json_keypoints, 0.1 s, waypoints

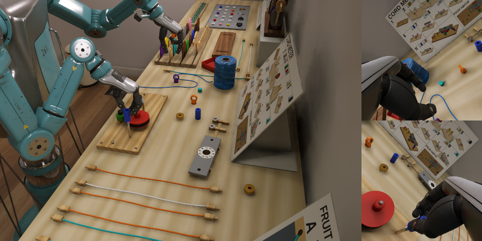R 350 -118 121, -1 1 -100, 94 -34 -1, 6, tips 15 34 124, 21 51 124, 4 59 126. L 536 180 175, 0 0 -100, -95 30 0, 17, tips 15 -25 124, 15 -69 126, 7 -44 74. Base. Camera 376 -909 643, 14 79 -59, 98 -18 -1
{"right": {"points": [351.4, -118.7, 241.4, 338.0, -113.3, 121.6, 362.9, -122.3, 121.3], "thumb": [15.0, 33.7, 124.3], "index": [20.9, 51.0, 123.8], "middle": [3.7, 59.3, 125.7]}, "left": {"points": [536.4, 180.8, 294.5, 518.8, 185.8, 174.5, 553.9, 174.8, 174.5], "thumb": [15.2, -24.5, 124.3], "index": [15.2, -68.9, 125.8], "middle": [6.5, -43.8, 73.9]}, "base": [0.0, 0.0, 0.000]}

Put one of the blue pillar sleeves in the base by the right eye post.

{"right": {"points": [351.4, -118.4, 237.1, 340.9, -114.3, 117.2, 359.8, -121.0, 117.0], "thumb": [13.7, 37.1, 123.5], "index": [20.9, 50.3, 123.9], "middle": [4.0, 55.3, 124.2]}, "left": {"points": [537.0, 180.4, 294.6, 519.0, 185.9, 174.7, 553.6, 174.7, 174.5], "thumb": [15.5, -25.1, 124.3], "index": [15.1, -68.7, 125.7], "middle": [6.5, -43.9, 74.1]}}
